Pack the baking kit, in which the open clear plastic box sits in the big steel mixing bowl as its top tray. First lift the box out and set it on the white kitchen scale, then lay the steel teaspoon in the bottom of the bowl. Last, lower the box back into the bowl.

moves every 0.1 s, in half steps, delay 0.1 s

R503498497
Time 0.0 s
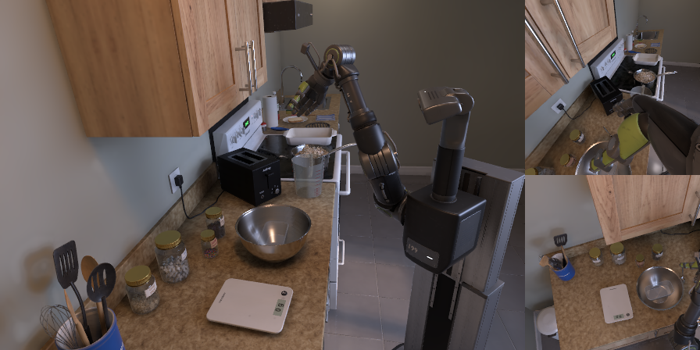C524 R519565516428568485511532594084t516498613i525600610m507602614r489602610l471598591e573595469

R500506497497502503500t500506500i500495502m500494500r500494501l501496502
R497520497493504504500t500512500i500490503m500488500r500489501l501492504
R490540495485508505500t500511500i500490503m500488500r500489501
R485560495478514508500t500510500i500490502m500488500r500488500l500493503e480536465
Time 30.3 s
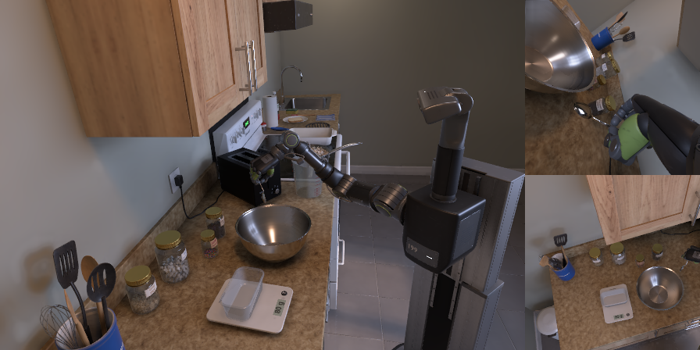C524 R485644547466593516424483437000t519540597i522556595m507550564r488547558l474545553e572659553

R519484396495482494500
R519496394495482491500
R518500392495482491500t500503498i500497498
R519498391495482491500t501504498i501496498m500500499r500500499l500500499
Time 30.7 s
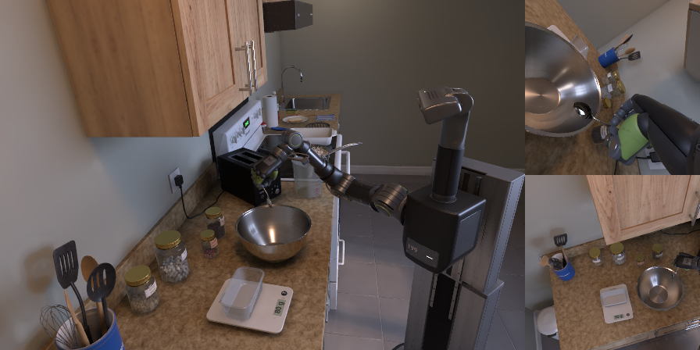C524 R489642526469595509431484429000t519541597i522556595m507550564r488547558l474545553e571657553

R520500392494482490500t501505497m500500498r500500498
R517500398494484490500
R514500419493488492500t501506496i501495497r500501498l500501499
R510500444496490495500m500501499
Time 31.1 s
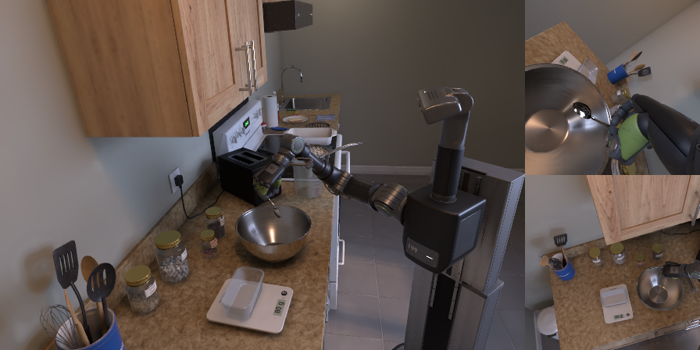C524 R493642505475597502439486422000t519541597i523556595m507550562r488547556l474545552e567652552

R505498472
R502498490t501506496
Rt500504497i499497498
Rt500503499i499498499r500500501
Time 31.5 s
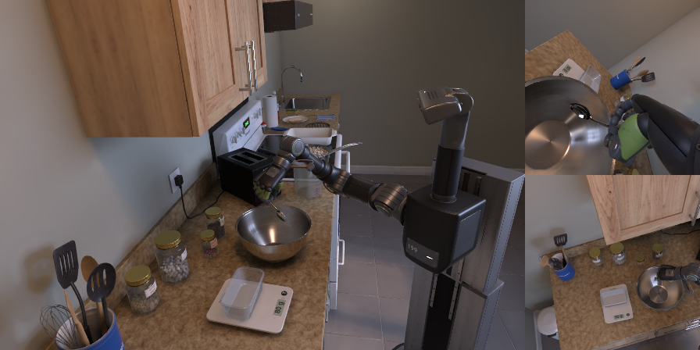C524 R493642502476597501440486421000t519541596i524556595m507551562r488548555l474546551e567652552

Rm500499501r500499502l501499501
R500510497500500497500m500499502
R500528497501500492500t501503498
R499554498501500483500
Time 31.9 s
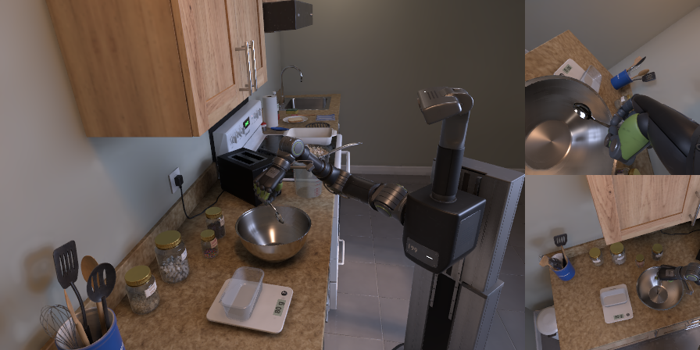C524 R493645502478598501440487421000t519541597i522556596m507550563r488547557l474545552e567652552

R497582497501502473500
R497604497502502466500
R497610497504500465500
R497602497504500470500m500500501r500500501l500500501
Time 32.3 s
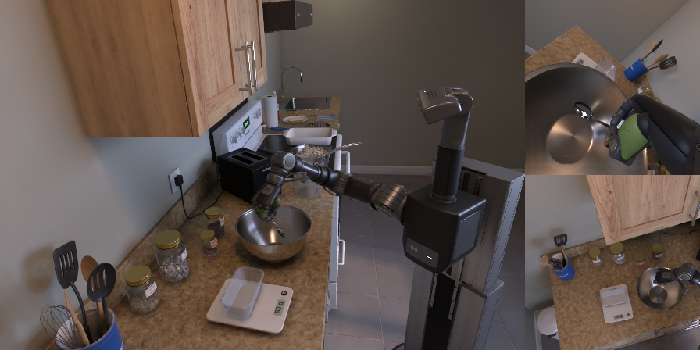C524 R493665502500600503438502421000t519541597i522556596m507550563r488547557l474545552e568653552

R497584497502500477500t501504498
R499566498501500486500t501505497i501496498m500500499r500500499l500501500
R502546499l500500499
R502534499
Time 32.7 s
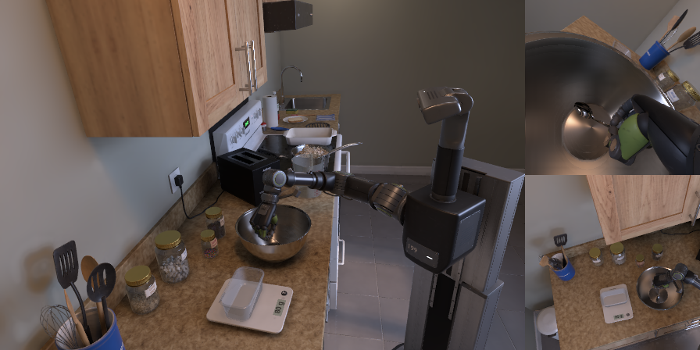C524 R493679501512599504439510421000t519541597i523556596m507550564r488547557l474545553e567653552

R502530499500500500500t501504498i500497498l500500499e506514500
R502526499t501503498i500498498
R502520496m500500501r500500501l500500501
R503512497
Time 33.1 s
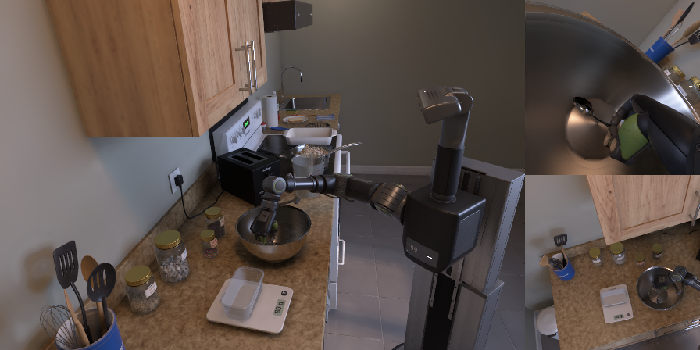C524 R493685501512599504439510421000t519541596i523556595m507550563r488547556l474545552e569655552

Ri500498499
R502500499
hold
hold
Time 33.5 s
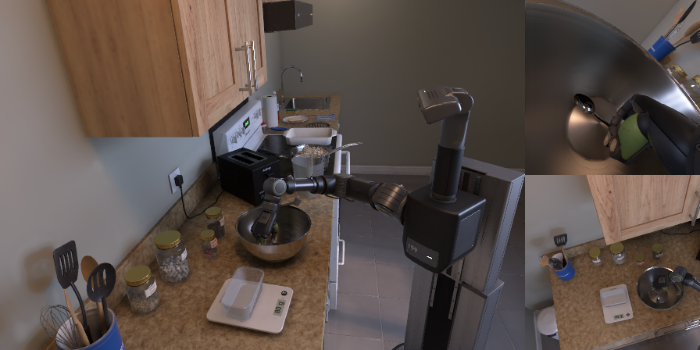C524 R493686501512599504439510421000t519541596i522556595m507550564r488547557l474545553e569655552

Rt500501499i500499499
Rt499500500i500499500
Rt500499500i500501500
Rt500498500i499502500
